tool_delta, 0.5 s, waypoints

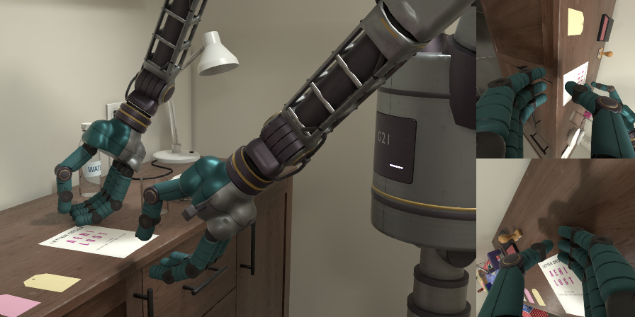R -385 401 1325, -54 82 -20, 71 57 42, 10, tips 0 -21 232, 37 17 235, 0 17 235, -37 17 234. L -148 398 1063, -67 67 31, -61 -74 27, 45, tips 0 38 232, 37 -35 235, 0 -35 235, -37 -35 235. Camera 438, 0 21 98, 100 -1 0

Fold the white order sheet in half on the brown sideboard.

R482504499500500500501t500500500i500500500m500500500r500503501 L503492529487500500499t500501500i500500500m500500500r500500500
